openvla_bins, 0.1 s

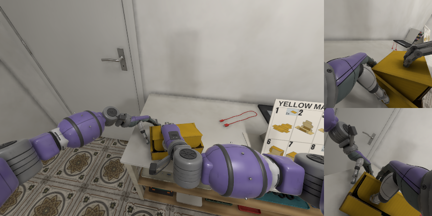R 12 129 515, -12 41 90, -10 -91 40, 50, tips 15 12 125, 21 77 125, 4 78 125, -12 77 121. L -39 126 608, 61 78 14, -54 54 -64, 94, tips 15 7 125, 21 -102 125, 4 -101 126, -13 -102 122. Base. Camera 1313, 0 -75 -66

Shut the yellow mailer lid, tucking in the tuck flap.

127 130 128 124 128 128 98 128 128 128 128 128 128 128 128 128 128 128 128 128 128 128 128 128 128 248 128 128 128 128 128 128 128 128 128 128 128 128 128 128 128
